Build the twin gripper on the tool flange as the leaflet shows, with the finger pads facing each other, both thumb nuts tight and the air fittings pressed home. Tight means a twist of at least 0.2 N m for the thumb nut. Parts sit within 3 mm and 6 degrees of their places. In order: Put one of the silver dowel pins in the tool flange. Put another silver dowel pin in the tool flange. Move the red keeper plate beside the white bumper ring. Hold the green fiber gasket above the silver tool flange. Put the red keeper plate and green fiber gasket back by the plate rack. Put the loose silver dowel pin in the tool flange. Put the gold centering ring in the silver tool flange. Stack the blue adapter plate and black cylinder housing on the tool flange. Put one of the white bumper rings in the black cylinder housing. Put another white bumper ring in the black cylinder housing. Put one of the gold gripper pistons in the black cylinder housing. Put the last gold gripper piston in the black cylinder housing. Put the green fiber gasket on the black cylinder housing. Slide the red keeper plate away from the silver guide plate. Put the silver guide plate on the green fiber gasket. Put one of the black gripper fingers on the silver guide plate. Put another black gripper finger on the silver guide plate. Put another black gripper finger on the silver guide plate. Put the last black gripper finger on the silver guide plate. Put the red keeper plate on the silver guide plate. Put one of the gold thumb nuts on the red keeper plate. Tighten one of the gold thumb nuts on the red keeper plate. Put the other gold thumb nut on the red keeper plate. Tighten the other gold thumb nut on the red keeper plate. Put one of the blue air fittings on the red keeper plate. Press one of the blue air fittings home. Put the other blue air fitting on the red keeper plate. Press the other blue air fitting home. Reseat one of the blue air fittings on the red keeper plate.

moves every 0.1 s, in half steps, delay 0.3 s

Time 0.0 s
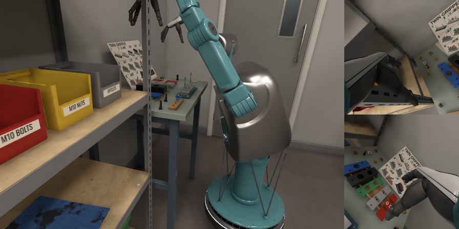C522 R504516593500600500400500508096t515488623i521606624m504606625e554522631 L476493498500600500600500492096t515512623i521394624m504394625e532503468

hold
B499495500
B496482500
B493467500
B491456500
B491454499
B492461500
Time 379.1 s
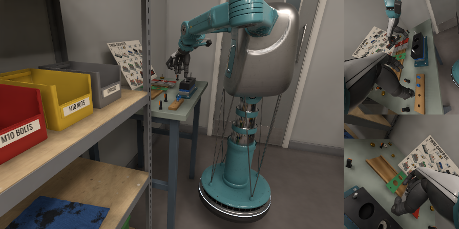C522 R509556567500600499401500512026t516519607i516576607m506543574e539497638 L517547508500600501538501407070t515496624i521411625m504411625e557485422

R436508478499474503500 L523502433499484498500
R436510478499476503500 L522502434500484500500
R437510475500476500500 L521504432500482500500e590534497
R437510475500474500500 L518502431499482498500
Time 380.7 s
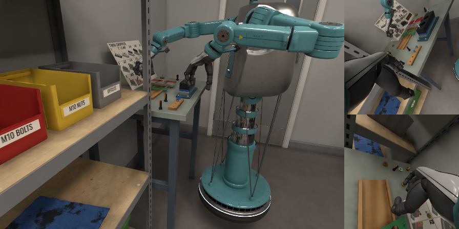C522 R465561551500600500411500454026t516519607i516576607m506543574e534500617 L531549462500600500571500430070t515496624i521411625m504411625e613502417

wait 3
R501500502
R502500504 B500501501
R502500508 B501502501
R503500510500502500500 B501503502
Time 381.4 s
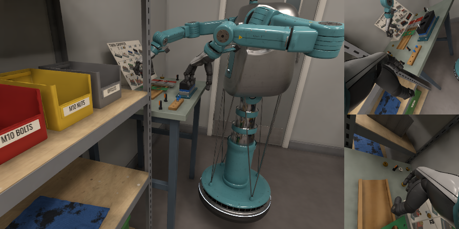C522 R465561551500600500411500454026t516519607i516576607m506543574e534500617 L531549462500600500571500430070t515496624i521411625m504411625e612502417

R502500514 L498500501 B501504503
R504500518 B501505504
R505500520500502500500 B502506504
R506500522 B502507505
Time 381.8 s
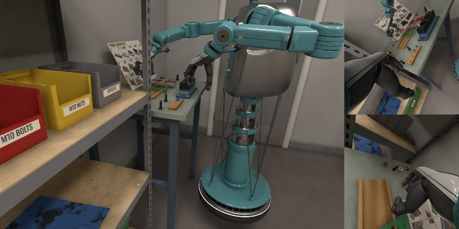C522 R465561552500600500411500454026t516519607i516576607m506543574e534500617 L531549461500600500571500430070t515496624i521411625m504411625e612502416

R507500528500502500500e504492527 B502508505
R508500531500502500500 Le501506502 B502509506
R509500533500504500500 B502509507
R510502535 B503510507
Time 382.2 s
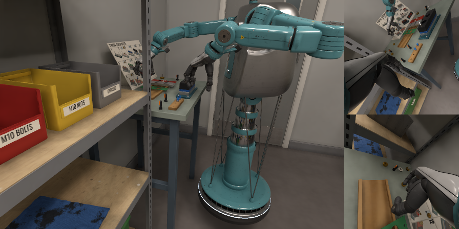C522 R465561551499600500411500454026t516519607i516576607m506543574e532500618 L531549458500600500572500431070t515496624i521411625m504411625e613502414

R509502538499502498500 B503511508
R508500540499504498500 B503512508
R511498541500504500500 B503513509
R513498545500504500500 B504513509
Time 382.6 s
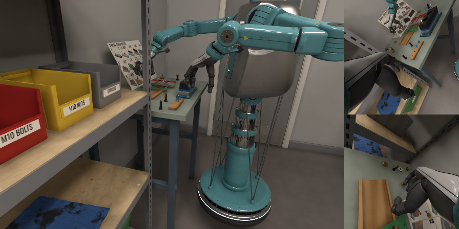C522 R466561552499600500411499454026t516519607i516576607m506543574e531498620 L531549452500600500574500433070t515496624i521411625m504411625e614503410

R512500548500504500500 B504513510
R513502549502504499500 B504514510
R514500551502504499500e516492543 B504515510
R514500551500504500500 B504515510
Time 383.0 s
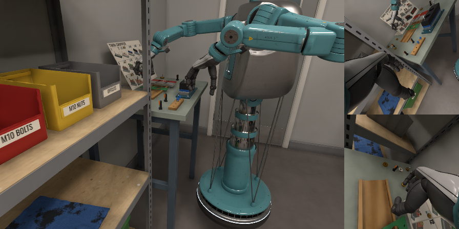C522 R465561551499600500411499454026t516519607i516576607m506543574e529498621 L532549444500600500576500435070t515496624i521411625m504411625e616503404

R514500553499504498500 B503515511
R514500553499504498500 B504516511
R516500552500504500500 B504516511
R514502553500504500500 B504516511
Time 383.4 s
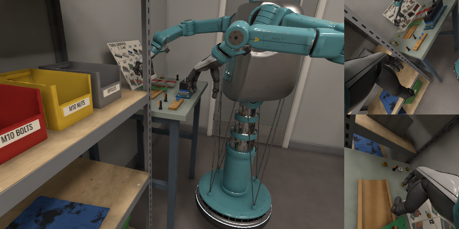C522 R465561551499600500411499454026t516519607i516576607m506543574e528497621 L532549435500600500578500437070t515496624i521411625m504411625e618504398

R513500556500506500500e526490541 B504516511
R514500557 B504516511
R515500555502504499500 B504516511
R515502555501506497500 B504516511
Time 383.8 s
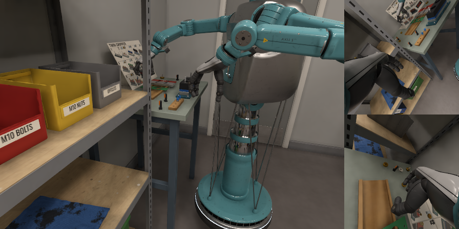C522 R465561551499600500411499454026t516519607i516576607m506543574e528497621 L533549426500600500580500440070t515496624i521411625m504411625e620504392

R514500553 B504516511
R514500553500504500500 B504515511
R514500551500504500500 B504515511
R514500551500504500500 B504515510
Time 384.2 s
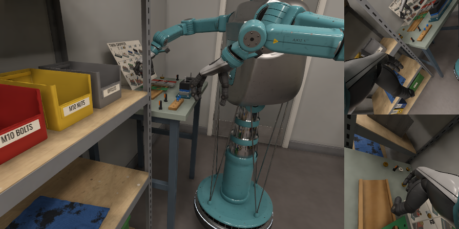C522 R466561551500600500411500454026t516519607i516576607m506543574e529495620 L535549416500600500582500443070t515496624i521411625m504411625e623504385

R513500549500504500500 B504514510
R512500548500504500500 B504514510
R511500546500504500500 B504513509
R512500543502504499500e525490524 B503512509
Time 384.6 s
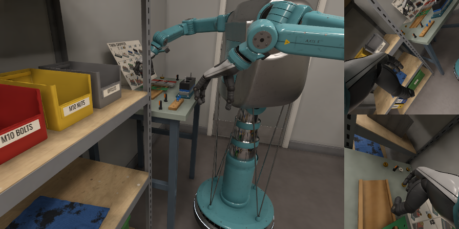C522 R466561551500600500411500454026t516519607i516576607m506543574e531495618 L537549407500600500584500445070t515496624i521411625m504411625e626504379

R511500541500504500500 Le500496500 B503512509
R509500538500504500500 B503512508
R510500535 B503511507
R509504533499502498500 B502509506
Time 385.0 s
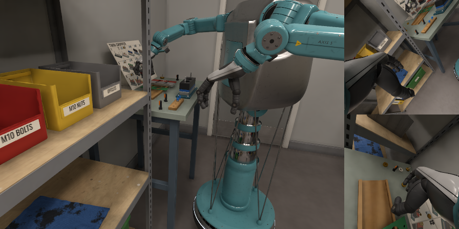C522 R465561551499600500411500454026t516519607i516576607m506543574e532494616 L539549399500600500585500448070t515496624i521411625m504411625e628504373

R507500532499504498500 B502508506
R508498530 B502508506
R507498523500502500500 B502508505
R505500520 B502506504
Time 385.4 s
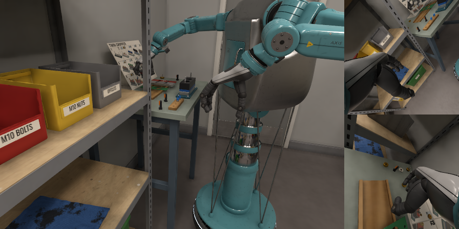C522 R465561551500600500411500454026t516519607i516576607m506543574e534493614 L540549392500600500587500450070t515496624i521411625m504411625e631503369

R504502518500502500500 B502505504
R503502516 B501504503
R503500510 B501503502
R503498505 B500502502
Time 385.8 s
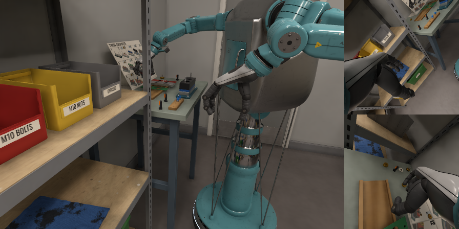C522 R465561551500600500411500454026t516519607i516576607m506543574e536492612 L542549388500600500587500451070t515496624i521411625m504411625e632503366

R500500504 B500501501
R501500506
R503500510500502500500 B501501500
R503500510 B501502501
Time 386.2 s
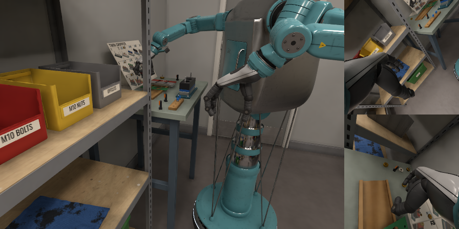C522 R465561551500600500411500454026t516519607i516576607m506543574e536492611 L542549386500600500588500452070t515496624i521411625m504411625e633503365

R504500509 B502503502
R506500513 B502504503
R508500516500502500500 B503504504
R510500520 B504505505
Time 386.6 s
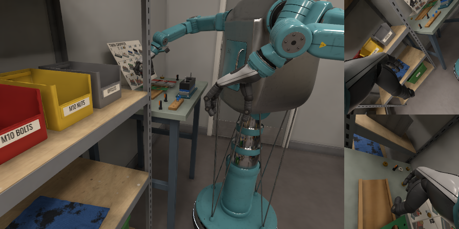C522 R465561552500600500411500454026t516519607i516576607m506543574e537492611 L542549386500600500588500452070t515496624i521411625m504411625e633503365

R511500523500502500500 B504506505
R512500525500502500500 B504507505
R516500528 B505507506
R516500532500504500500 B506508507
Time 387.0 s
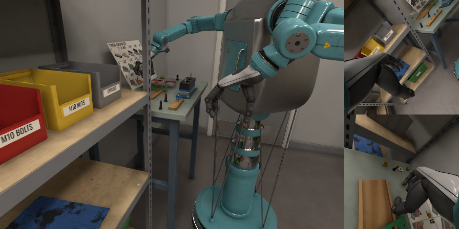C522 R465561552500600500411500454026t516519607i516576607m506543574e538492610 L542549383500600500588500453070t515496624i521411625m504411625e633503363

R516500534 B506509507
R517500536502504499500 B506510508
R520500537 B507510509
R520500541500504500500 B508510509
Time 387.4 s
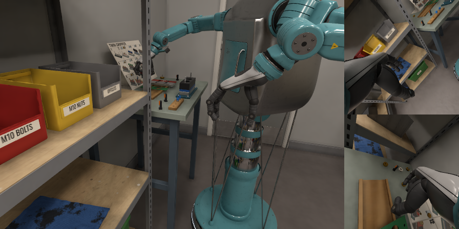C522 R466561552500600500411499454026t516519607i516576607m506543574e539492609 L543549378500600500589500455070t515496624i521411625m504411625e634503360

R521500543 B508511509
R522500545500504500500 B508512510
R524500546500504500500e545504514 B508512510
R524500546500504500500 Le500500500 B508513510
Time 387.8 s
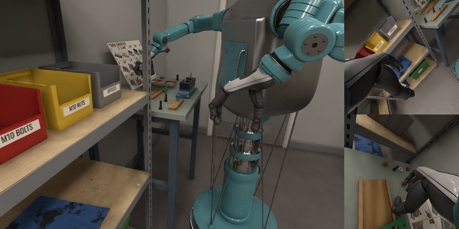C522 R465561552500600500411500454026t516519607i516576607m506543574e541491606 L543549372500600500590500457070t515496624i521411625m504411625e635503356

R523500549500504500500e545502511 B508513511
R524500550500504500500 Le500496500 B509513511
R527502551501506497500e546502509 B509513511
R525500552 Le501494497 B509514511
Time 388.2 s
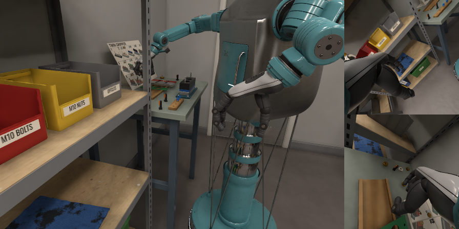C522 R466561552499600500411499454026t516519607i516576607m506543574e544491601 L544549364500600500592500460070t515496624i521411625m504411625e637504351

R527502551500504500500 B509514511
R525496552500506500500 B510514511
R527500551500506500500 B510513512
R525502552500504500500 B509513512
